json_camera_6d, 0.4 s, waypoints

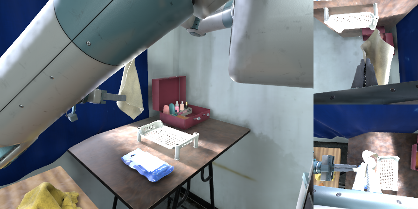R -112 -223 814, -25 91 33, 75 -4 67, 6. L -144 -27 785, 66 5 75, -74 -12 66, 3. Base. Camera 461, 1 -96 -27
{"right": {"position": [-0.112, -0.223, 0.814], "rotation": [-0.616, -0.416, 0.669, 0.746, -0.035, 0.665], "gripper": 0.006}, "left": {"position": [-0.144, -0.027, 0.785], "rotation": [-0.123, 0.991, 0.045, -0.741, -0.122, 0.660], "gripper": 0.003}, "base": [0.000, 0.000, 0.000]}

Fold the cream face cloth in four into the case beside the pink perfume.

{"right": {"position": [-0.112, -0.210, 0.820], "rotation": [-0.453, -0.349, 0.820, 0.858, 0.078, 0.508], "gripper": 0.008}, "left": {"position": [-0.168, -0.028, 0.765], "rotation": [-0.244, 0.968, -0.057, -0.745, -0.149, 0.651], "gripper": 0.000}, "base": [0.000, 0.000, 0.000]}
